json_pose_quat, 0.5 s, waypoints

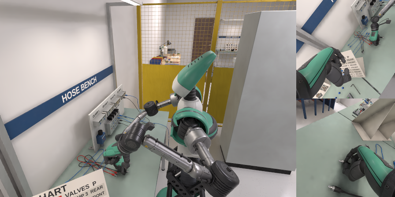R 391 177 5, -20 1 -98, -6 100 2, 0, tips 16 45 108, 17 66 116, 6 44 65, -10 41 58, -21 40 53. L 289 481 381, 0 0 -100, -91 42 0, 10, tips 17 -29 107, 18 -65 108, 6 -44 74, -10 -40 66, -21 -39 60. Base. Camera 77 950 886, 18 -90 -40, -98 -20 -1
{"right": {"position": [0.391, 0.177, 0.005], "rotation": [0.102, 0.029, -0.994, -0.006], "gripper": 0.000, "thumb": [0.016, 0.045, 0.108], "index": [0.017, 0.066, 0.116], "middle": [0.006, 0.044, 0.065], "ring": [-0.010, 0.041, 0.058], "little": [-0.021, 0.040, 0.053]}, "left": {"position": [0.289, 0.481, 0.381], "rotation": [0.001, -0.538, 0.843, -0.001], "gripper": 0.010, "thumb": [0.017, -0.029, 0.107], "index": [0.018, -0.065, 0.108], "middle": [0.006, -0.044, 0.074], "ring": [-0.010, -0.040, 0.066], "little": [-0.021, -0.039, 0.060]}, "base": [0.000, 0.000, 0.000]}

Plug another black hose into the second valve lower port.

{"right": {"position": [0.389, 0.177, -0.005], "rotation": [0.105, 0.030, -0.994, 0.004], "thumb": [0.017, 0.040, 0.108], "index": [0.017, 0.068, 0.125], "middle": [0.006, 0.044, 0.067], "ring": [-0.010, 0.040, 0.059], "little": [-0.021, 0.040, 0.054]}, "left": {"position": [0.290, 0.482, 0.380], "rotation": [0.000, -0.538, 0.843, -0.002], "thumb": [0.017, -0.029, 0.106], "index": [0.017, -0.065, 0.108], "middle": [0.006, -0.044, 0.075], "ring": [-0.011, -0.040, 0.066], "little": [-0.021, -0.040, 0.059]}}
